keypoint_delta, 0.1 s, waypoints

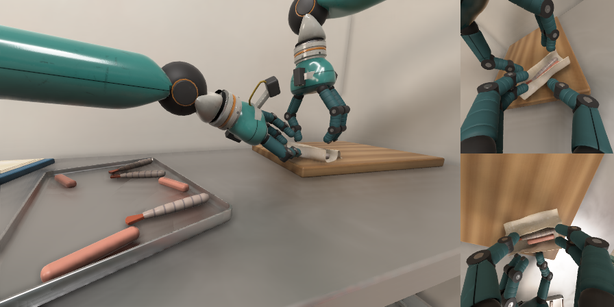R 178 41 389, 12 99 -4, 55 -10 -83, 58, tips 0 -38 146, 12 36 146, -12 37 147. L 122 57 370, 81 39 43, 17 54 -82, 30, tips 0 25 146, 12 -22 147, -12 -22 147. Base. Head -18 12. Camera 959, 0 21 98, 100 0 0

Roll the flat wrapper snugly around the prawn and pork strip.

R508490496493498513498505505t500500500i500500500m500500500 L494503506508489491504509491t500498500i500500500 B500500500
